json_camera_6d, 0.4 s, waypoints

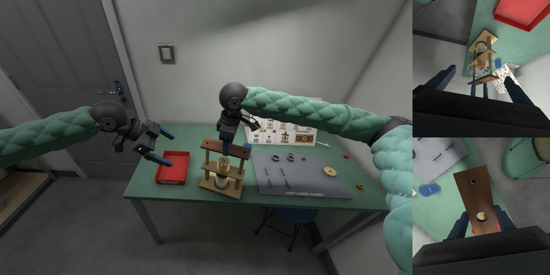R 84 37 614, 0 77 64, -35 60 -72, 57. L -128 42 554, 64 47 61, -9 -74 66, 109. Base. Camera 690, 0 -77 -64
{"right": {"position": [0.084, 0.037, 0.614], "rotation": [0.935, 0.223, -0.274, -0.353, 0.600, -0.717], "gripper": 0.057}, "left": {"position": [-0.128, 0.042, 0.554], "rotation": [-0.766, 0.476, 0.433, -0.086, -0.743, 0.664], "gripper": 0.109}, "base": [0.000, 0.000, 0.000]}

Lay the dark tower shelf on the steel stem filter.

{"right": {"position": [0.085, 0.038, 0.615], "rotation": [0.935, 0.224, -0.274, -0.353, 0.600, -0.718], "gripper": 0.048}, "left": {"position": [-0.128, 0.042, 0.554], "rotation": [-0.767, 0.475, 0.432, -0.086, -0.743, 0.664], "gripper": 0.109}, "base": [0.000, 0.000, 0.000]}
